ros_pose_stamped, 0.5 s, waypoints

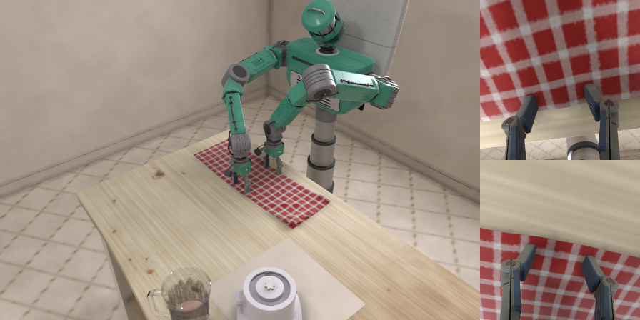R 562 39 922, 0 0 -100, 3 -100 0, 65. L 374 33 922, 0 0 -100, 3 -100 0, 66. Base. Camera 1409 1129 2040, -50 -64 -58, -78 62 -2
right_pose: {position: {x: 0.5617, y: 0.0390, z: 0.9223}, orientation: {x: 1.000, y: 0.014, z: 0.001, w: 0.002}}
right_gripper: {position: 0.0655}
left_pose: {position: {x: 0.3745, y: 0.0332, z: 0.9218}, orientation: {x: 1.000, y: 0.016, z: 0.002, w: 0.002}}
left_gripper: {position: 0.0655}
base: {forward: 0.0000, left: 0.0000, turn_left: 0.000}

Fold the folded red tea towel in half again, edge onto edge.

right_pose: {position: {x: 0.5614, y: 0.0387, z: 0.9190}, orientation: {x: 1.000, y: 0.014, z: -0.001, w: 0.003}}
right_gripper: {position: 0.0626}
left_pose: {position: {x: 0.3748, y: 0.0341, z: 0.9195}, orientation: {x: 1.000, y: 0.016, z: 0.001, w: 0.002}}
left_gripper: {position: 0.0636}
base: {forward: -0.0002, left: 0.0000, turn_left: 0.000}
